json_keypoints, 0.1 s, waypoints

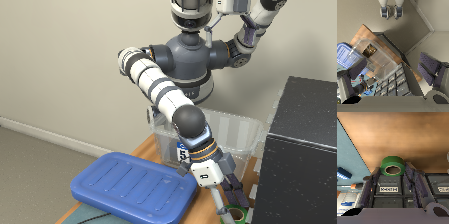R 682 -137 28, 36 35 -86, -71 71 0, 59. L 343 11 313, 0 0 -100, 0 100 0, 120. Camera 1098 -434 511, -85 29 -44, 32 95 0
{"right": {"points": [638.8, -179.4, 131.6, 709.4, -164.9, 27.9, 653.7, -109.0, 27.8]}, "left": {"points": [343.1, 10.9, 433.1, 343.3, 80.8, 313.0, 343.2, -59.2, 313.1]}}

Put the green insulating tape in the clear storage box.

{"right": {"points": [614.6, -199.7, 171.2, 682.2, -182.1, 67.6, 632.9, -132.5, 67.4]}, "left": {"points": [343.1, 10.9, 433.1, 343.4, 80.7, 313.0, 343.3, -59.3, 313.2]}}
